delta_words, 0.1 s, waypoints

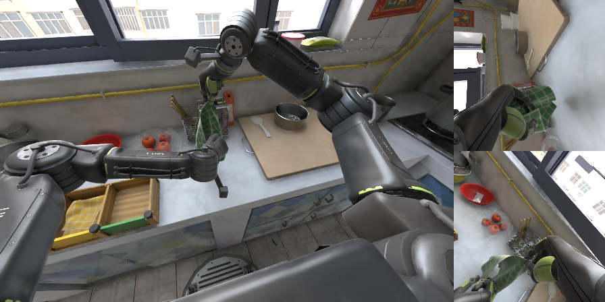R -50 265 450, 0 100 0, -60 0 80, 0, tips 19 51 120, 24 59 126, 5 39 117, -10 43 56, -22 42 51. L -67 435 386, -50 67 55, -74 0 -67, 18, tips 15 -32 123, 24 -64 125, 6 -65 125, -10 -40 65, -21 -39 59. Base. Head -15 48. Camera 599, 0 74 67, 100 0 0

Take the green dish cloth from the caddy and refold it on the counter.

R right 0 tipaway 0t501521487i496478491m500500500r500500500l501499501 L left 2 down 3 away 1 close 2t500496499i500502499m500502499r500500500l500500499 B500499500 E495498
